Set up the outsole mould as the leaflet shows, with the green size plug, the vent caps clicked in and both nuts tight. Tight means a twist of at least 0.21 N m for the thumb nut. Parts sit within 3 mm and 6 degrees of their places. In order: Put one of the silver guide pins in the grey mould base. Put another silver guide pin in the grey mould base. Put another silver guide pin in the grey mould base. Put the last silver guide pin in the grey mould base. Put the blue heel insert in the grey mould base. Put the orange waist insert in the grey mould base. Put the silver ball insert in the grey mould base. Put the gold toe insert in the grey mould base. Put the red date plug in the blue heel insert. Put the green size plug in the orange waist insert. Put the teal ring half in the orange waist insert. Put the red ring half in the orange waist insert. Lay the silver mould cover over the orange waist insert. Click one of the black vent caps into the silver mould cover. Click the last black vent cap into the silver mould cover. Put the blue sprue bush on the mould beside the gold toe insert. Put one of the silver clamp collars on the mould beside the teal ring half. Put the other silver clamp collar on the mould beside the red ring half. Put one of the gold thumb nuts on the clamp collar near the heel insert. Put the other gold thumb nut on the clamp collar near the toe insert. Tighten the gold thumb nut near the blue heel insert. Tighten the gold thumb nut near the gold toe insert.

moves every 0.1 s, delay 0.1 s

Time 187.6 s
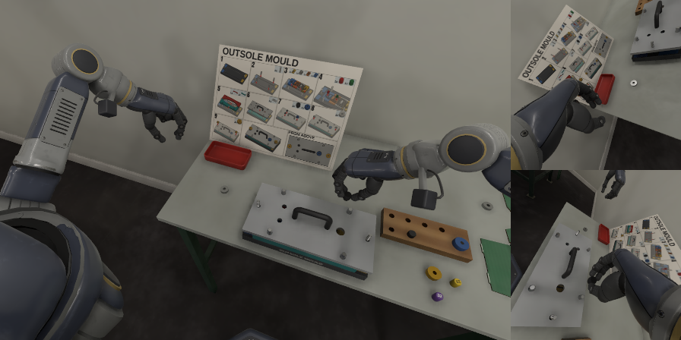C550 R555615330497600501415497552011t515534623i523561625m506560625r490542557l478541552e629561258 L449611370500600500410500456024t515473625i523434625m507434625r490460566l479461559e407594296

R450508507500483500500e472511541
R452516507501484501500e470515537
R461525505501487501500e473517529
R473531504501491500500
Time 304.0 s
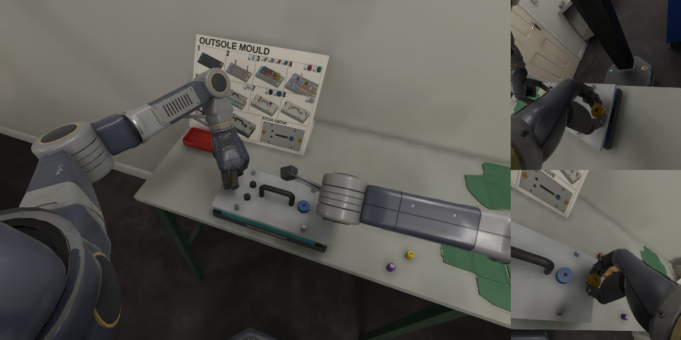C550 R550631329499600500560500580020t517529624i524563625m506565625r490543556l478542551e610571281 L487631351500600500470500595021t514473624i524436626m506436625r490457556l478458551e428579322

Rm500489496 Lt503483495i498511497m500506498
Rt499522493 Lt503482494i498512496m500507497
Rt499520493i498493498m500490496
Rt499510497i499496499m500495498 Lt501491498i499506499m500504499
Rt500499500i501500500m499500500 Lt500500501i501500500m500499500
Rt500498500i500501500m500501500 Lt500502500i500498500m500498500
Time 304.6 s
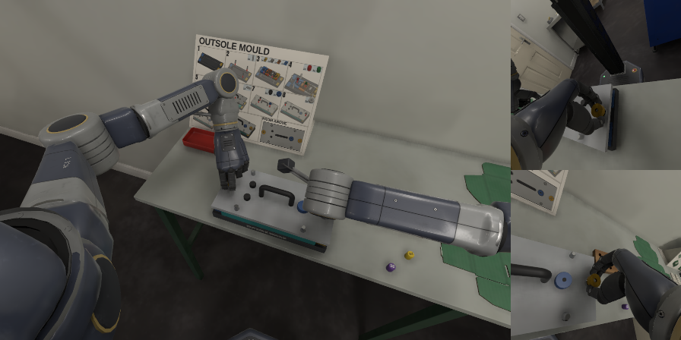C550 R550631329499600501567500574021t516528624i524564625m507566625r490543556l478542551e606573283 L487632351500600500478500598022t514473624i523436626m506436625r490457556l478458551e431576325

Rt500498500i500503500m500503500 Lt500502500i500497500m500497500
R501500498t500497500i500504500m500504500 Lt500503500i500496500m500497500
Rt499493500i500507500m500506500r500498502l500499502 Lt501506500i500493500m500493500r500502502l500501501
R500500499t499494500i500507500r500499504l500499503 Lt501504500r500501504l501503503
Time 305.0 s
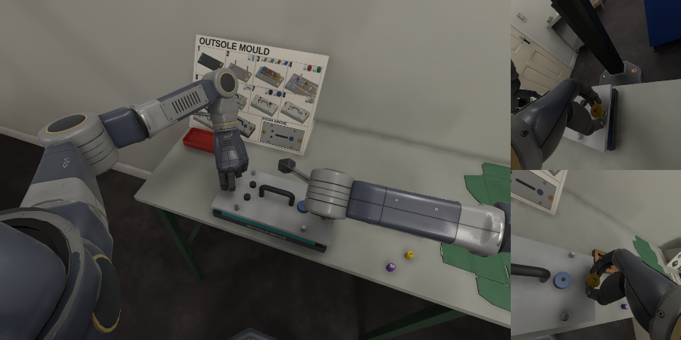C550 R550631329500600500567500574029t517525624i524568625m506569625r490543556l478542551e606573284 L487631351499600500478500598030t514476625i523432626m506432625r490457556l478458551e431576325

Rt499497500i499504500r500498507l501498505 Lr500503505l500502505
Rl500499503 Lr500501506
Rt499500500r500500504l501498504 Lr500500504l500500502
R500499499500486500500r500500502 L501500498500486500500r500500504l501500502
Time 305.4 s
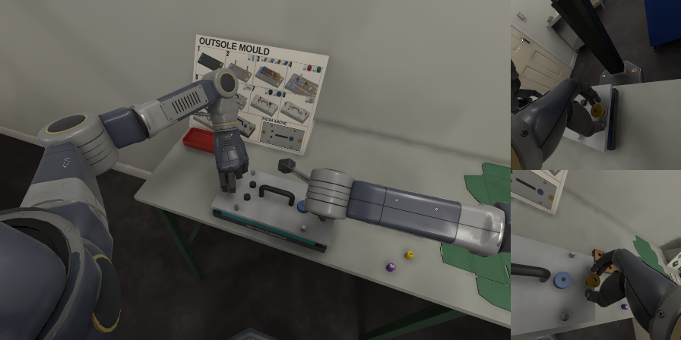C550 R550631329500600500567500574038t516520624i524573625m506573625r490541563l478540556e606573283 L487632351499600500478500597038t515480624i523427626m506427625r490460562l478461556e431576325

R500499499500463500500r500500502l501499503e529487477 L500500498500463500500r500500502e473509484
R501499498500449501500 L499499499500449500500r500500502l500500502
R501499498500445501500r500500502e538480460 L500498498501445500500l500500502e460515468
R500499498500449500500r500499501 L501498498501450499500
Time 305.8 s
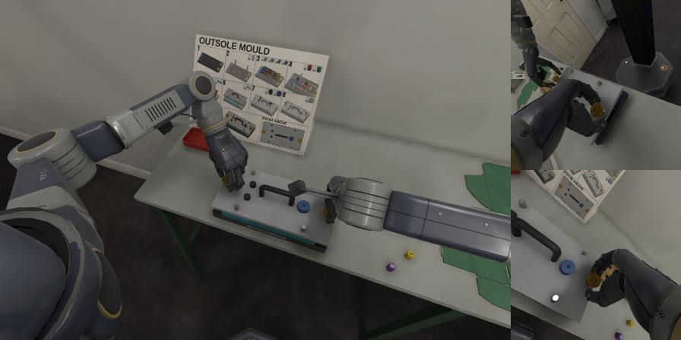C550 R550631329499600499517501599038t515520624i524573625m506573625r490541565l479539559e616569275 L487632351499600500429499570038t515480624i523427626m506427625r490460565l479461558e421579318

R500499498500457500500e518477476 L500499499500457499500e472510470
R500500499500462501500e509467487 L500500500500462499500e487503485
R501500500500466501500 L500500500500466499500
R501499500501470501500 L500499498501470499500
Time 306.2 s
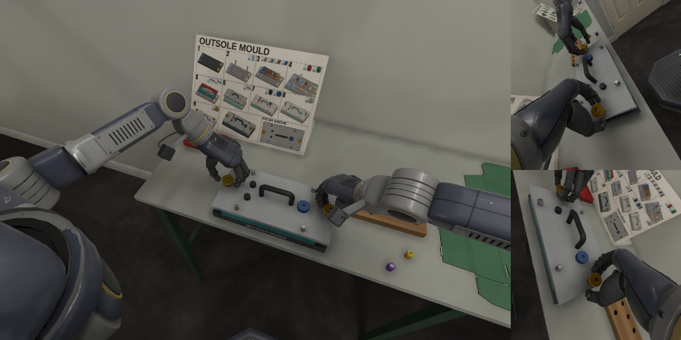C550 R550632329501600498454502589038t515520624i524573625m506573625r490540566l479539559e625557265 L487632351499600499401499514038t515480624i523427626m506427625r490459566l479461559e408583305

R501498500501473501500 L500498498501473500500
R501498500500473501500e502508498 L500499499500473500500
R500499500500471501500 L500500498500471500500
R499500499500467500500 L500500499500467500500e494505487
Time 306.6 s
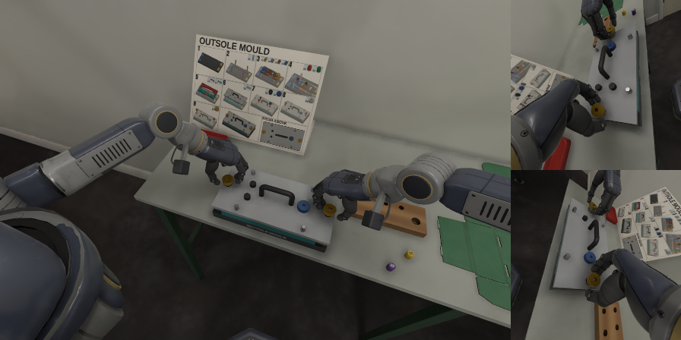C550 R551631329501600499422501562038t515520624i524573625m506573625r490540566l479539559e625554264 L486631351500600500404500471038t515480624i523427626m506427625r490459566l479461559e403585297

R500500498500463500500 L500500499500465500500
R500499499500461501500e487525517 L500499498500462500500
R500500499500459500500 L500499499500459500500
R500500499501456500500e475508532 L501499500500456500500
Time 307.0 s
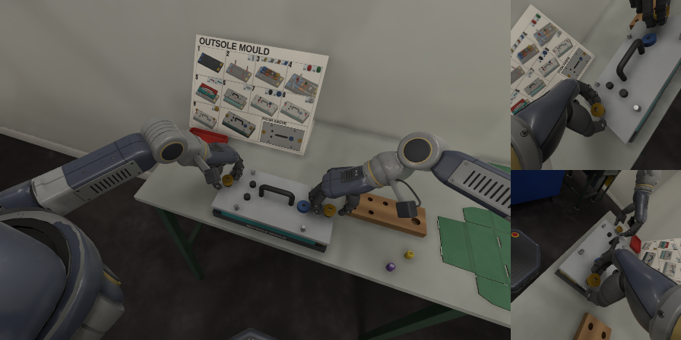C550 R551631329500600499401500511038t515520624i524573625m506573625r490540566l479539559e623567267 L486632351500600499434499425038t515480624i523427626m506427625r490459566l479461559e401588292

R500500499500451500500 L501500500500451500500
R500499499500447499500e461500539 L500500500500446501500
R500500499500445499500e456495538 L500499500500444501500
R500500499500448499500 L500499499501448501500
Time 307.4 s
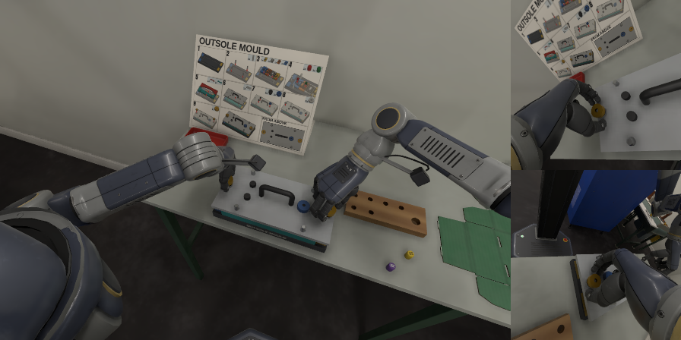C550 R551631329500600500420500440038t515520624i524573625m506573625r490540566l479539559e610569281 L487631351501600499504499400038t515480624i523427626m506427625r490459566l479461559e412598299

R500499499500468499500 L500500497500468501500
R501499499500489499500
L500500498500498501500
Rt500504500i500497500m500495500 Lt500496500i500506500m500504500
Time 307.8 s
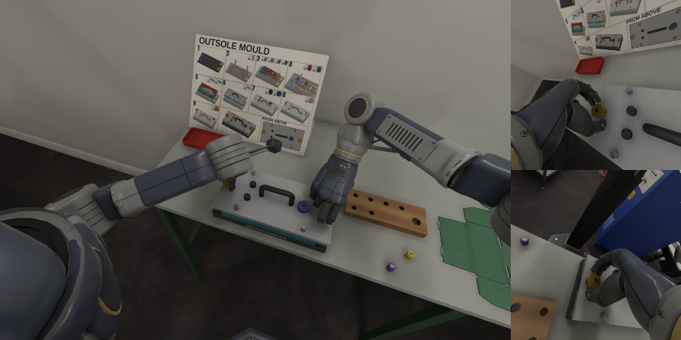C550 R551631329500600499450500414038t515520624i524573625m506573625r490540566l479539559e598568290 L487631350501600500542500409038t515480624i523427626m506427625r490459566l479461559e425603307

Rt500511500i500490500 L500500499t500489500m500511500
Rt500510500m500495500 Lt500495500i500507499m500507500
Rt500504500i500496500m500494500 Lt500496500i500506500m500505500
Rt500500499m500499500 Lt500494498i500504499m500502499
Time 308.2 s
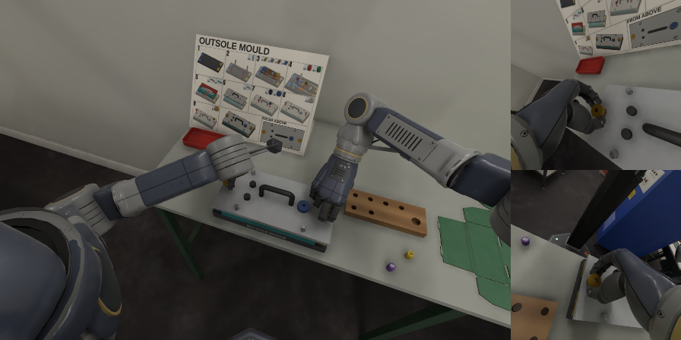C550 R551631329501600500449500414024t515527625i524565625m506568626r490540566l479539559e598568290 L487631351501600500542500409025t515474625i523434625m506434626r490459566l479461559e425603307

Rt501512497i499495499m500495498r500500499l500501499 Lt501482495i499508498m500507497r500500498l500500498
Rt502523493i499490497m499491496r500500497l500500498 Lt503472489i498513495m499512494r500500497l501500497
Rl501500497 Lt503470489i498514495m499513494
R500499498501504500500t502522493i499490497m499490496r500500497l501500497e503498499 L500499499500504500500t503470489i498515495m499514494r500500497l501499497
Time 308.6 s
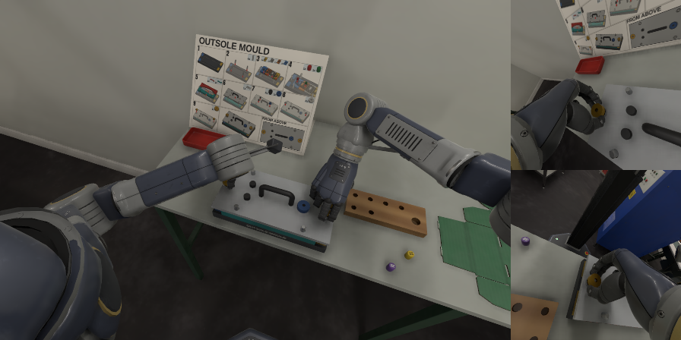C550 R551631329501600500449500414021t515529624i524564625m506566625r490540564l479539558e597568290 L487632351501600500542500409021t515472624i523436625m506436625r490459563l479461557e425603307

R499499498501523500500m500490496r500500497e519499488 L499499499500523500500r500500497
R499499498500543500500t502521493r500500497l500500498 L499499499500544500500l500500498
R500499498500553500500r500500497l500500498e541507466 L499499499500553500500t502473490i498513496m500512496r500500497l500500498e454479471
R500499499500554501500 L500499499500554500500t501475491i498512496m501511496l500500498
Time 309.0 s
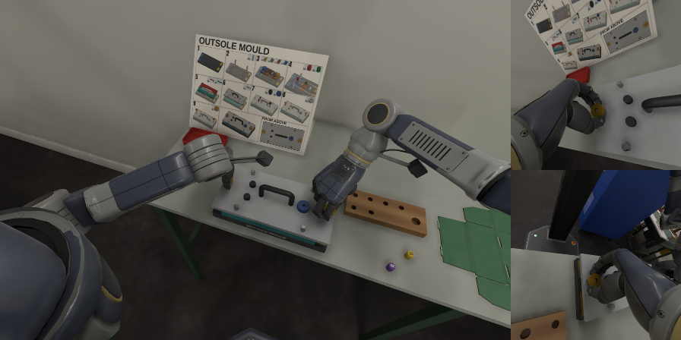C550 R551631329502600500417501444020t515529624i524563625m506566625r491540560l479539555e606568285 L486632351500600499498499400020t516472624i523436625m505436624r490460560l479460554e416600301

R500499499501550501500t503523492i498490497r500501497l500501498e534499463 L500499499500551500500t500476492i499511496m501510496r500499497l500499498
R500499500501547500500t503525491i498489496m499488495 L500499499500547499500t500478493m500510496
R500499500500543500500t502519494i498492498m500491497l500501498e520488474 L499499499500543499500t500479493i499510497m500509496l500499499
R500499500500539501500t502518495r499501499e514477482 L499499499500540499500t500480493r499499499l500499499e493477505
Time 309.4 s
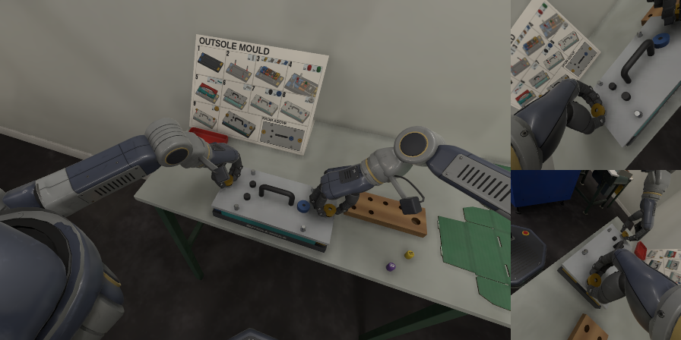C550 R551631329501600499401501515020t515529624i524564625m506566625r491541557l479540552e621568269 L487631351499600499431499427021t516471624i524436625m506436625r490459557l479459552e402589293

R500500501501538500500t502519494i498491498l500501499e507462491 L499499499500538499500t500481494
R501500500501534500500t502518494r499501499 L500499499500534499500e505494512
R501499500501528500500t502520493i498490497r500501499l500501499 L500499499500528499500t500480494i498511497m499511496r500499499
R501500500500524500500t502521493i498489496m499489496r500502499 L500499499500524500500
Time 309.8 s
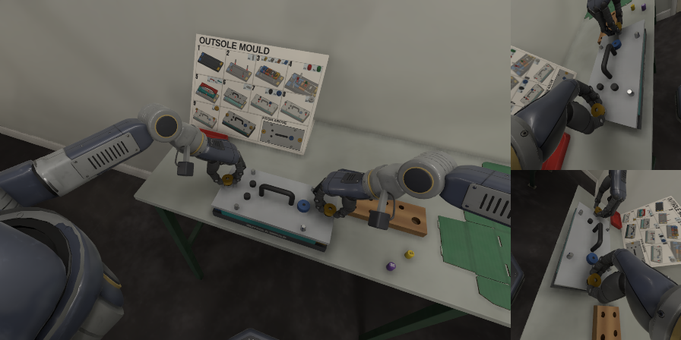C550 R551631329500600499423501563020t516530624i524564625m507566625r490542556l478541551e625553265 L487631351500600500404500473021t516471624i524436625m507435625r490458557l478459551e401582297

R501500500500522500500e490476508 L500499499500522500500
R501500500500521500500e498498503 L500499499500522500500
R501500499500526500500e504523500 L500499499500526500500t500481494
R501500499500534500500t501514496i499493498m500493497 L500499499500533501500
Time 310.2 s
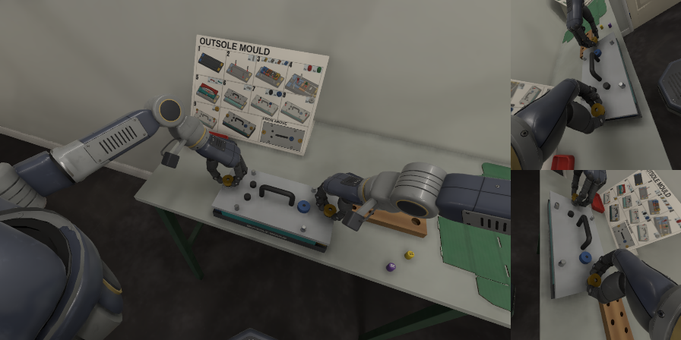C550 R550631329500600499448501585020t516530624i524564625m506566625r490543556l478542550e622544267 L487632351500600500400500507021t515471624i524436625m506435625r490457556l478459551e405583302

R501500500500539500500t501516495i499492498m500492497 L500499499500538501500t500483494m500510496e524492529
R501500500500545500500t501519494i499490497m500490496 L500500499500544500500
R501499500500551499500t501522493i498489497m499489496e475525532 L500500499500550500500t500483495i498510497e537481536
R501499500500554499500t502522492e466522538 L500499499500554501500t501482494
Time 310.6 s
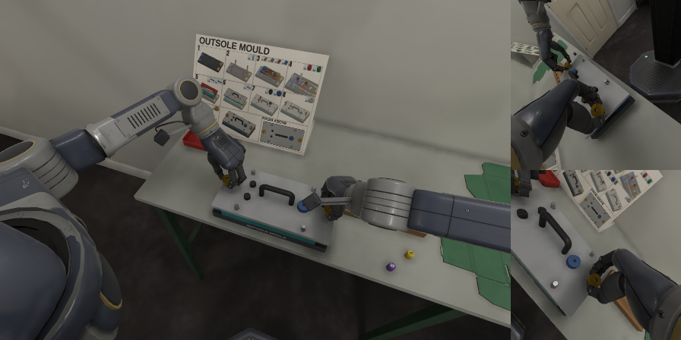C550 R550631329498600499508501600020t516529624i524564625m507566625r490543556l478542550e621557271 L487631351500600500423500564021t515471624i524436625m506435625r490457556l478459551e415580313

R502500500500555499500e461520537 L500499499500554501500t502479493i498511496m500511496
R502499498500539499500t502522493m500490496 L500499499500538500500
R502499497500516499500 L500498499500516500500t502478493
Rt501521493i499491497m500492497
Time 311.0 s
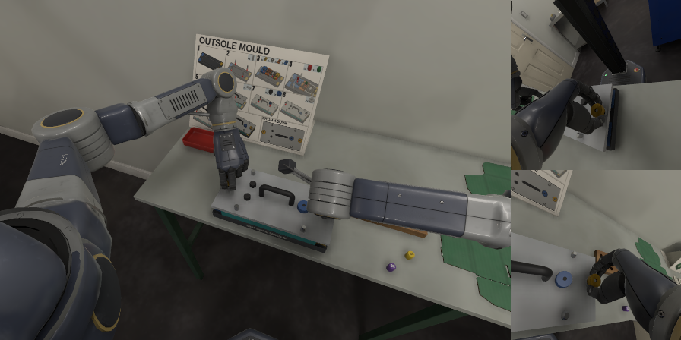C550 R550631329499600500566500575020t516529624i524563625m506565625r490543556l478542550e606565284 L487631351500600499477501597021t515471624i524436625m507435625r490457556l478459551e430573325

Rt501520494
Rt500518494i498492497m499493497 Lt502480494i498510497
Rt500508498i499496499m500496499 Lt501491498i499505499m500505499
Rt500499500i499500500m501500500 Lt500501500i500499500m500499500
Rt500498500i500501500m500501500 Lt500502500i500498500m500498500
Rt500497500i500503500m500503500 Lt500503500i500497500m500497500
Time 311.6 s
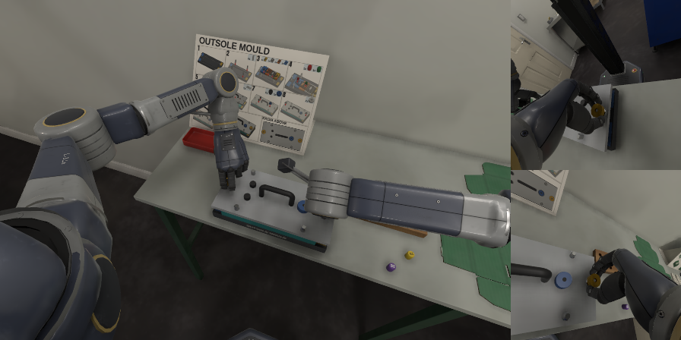C550 R550631329499600501567500574023t516527624i524565625m507566626r490543556l478542550e605566285 L487631351500600500478500598024t515473624i524435625m507433626r490457556l478459551e431573325

Rt500497500i500504500m500504500 Lt500503500i500497500m500497500
R500500499500500500500t499493500i500508500m500506500r500499502l500499501 Lt500506500i500494500m500494500r500502502l500501502
Rt499495500r500498506l501498505 Lr500502506l501502505
Ri500504500r500499504l500498504 Li500496500r500500505l500501504
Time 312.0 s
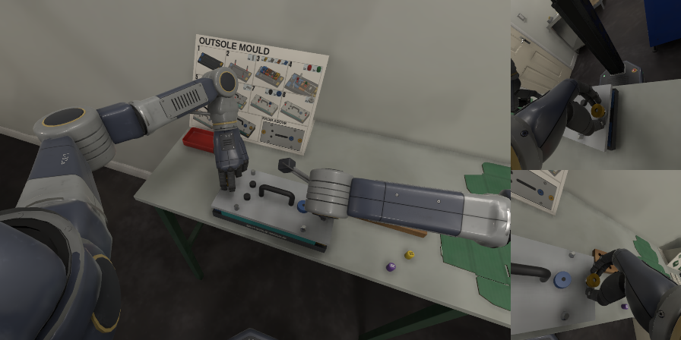C550 R550631329499600500567500574034t516522624i524571625m507572625r490543557l478541551e605566285 L487631351500600500478500598033t515477624i524430625m507428626r490459557l478459552e431573326

Rr500497504l500500505 Lr500500503
Rr500498504l500499504 Lr500500502l500500502
R501499499500484500500l501499504e512492491 L501500498500483500500r500500502
R501499499500461500500 L500500498501461500500r500500502e471510483
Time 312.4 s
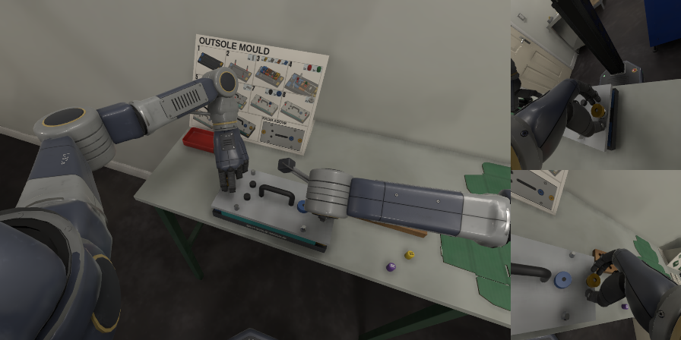C550 R550631329499600500565500576038t515520624i524574625m507573625r490539563l478539557e605566285 L487631351499600500475500597038t515479624i524427625m507426626r490459562l478460556e431573326

R500499498500448500500r500500502 L499499498501448500500r500500502l500500502e460512474
R500499497500445500500l500500501 L500499498500445499500r500500502
R500499498500450501500r500501501e526479466 L500499499500451499500e465510469
R501499499500458501500r500501501 L501499499500459499500r500501501l501500501
